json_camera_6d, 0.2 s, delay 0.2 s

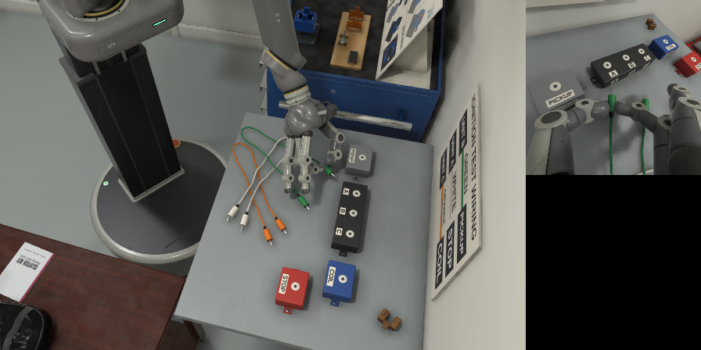R 153 -18 1117, 38 89 23, -75 45 -48, 7, tips 0 -18 158, 30 98 175, 0 12 161, -30 102 173. Base. Camera 976, -2 -55 -83
{"arm": {"position": [0.153, -0.018, 1.117], "rotation": [0.535, -0.006, -0.845, -0.754, 0.447, -0.481], "gripper": 0.007, "thumb": [0.000, -0.018, 0.158], "index": [0.030, 0.098, 0.175], "middle": [0.000, 0.012, 0.161], "ring": [-0.030, 0.102, 0.173]}, "base": [0.000, 0.000, 0.000]}

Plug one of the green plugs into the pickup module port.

{"arm": {"position": [0.155, -0.037, 1.092], "rotation": [0.501, 0.046, -0.864, -0.769, 0.482, -0.421], "gripper": 0.000, "thumb": [0.000, -0.010, 0.153], "index": [0.030, 0.095, 0.176], "middle": [0.000, -0.001, 0.153], "ring": [-0.030, 0.095, 0.176]}, "base": [0.000, 0.000, 0.000]}
